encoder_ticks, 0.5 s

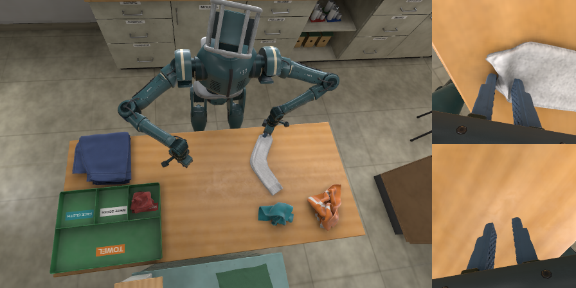R joints 73 55 -72 107 -98 96 -85, 445 -258 162, 0 0 -100, -71 -71 0, 22. L joints 77 75 -122 139 -135 59 -44, 258 259 15, 12 -7 -99, 86 -49 14, 21. Torso joints 416. Base. Camera 828 -223 1323, -37 12 -92, 12 99 8
2879,2675,1224,3262,929,3143,1078,22,2919,2906,663,3625,512,2724,1552,21,416,0,0,2048

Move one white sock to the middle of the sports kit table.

2880,2674,1224,3261,929,3143,1078,22,2920,2879,674,3607,527,2727,1564,6,416,0,0,2048
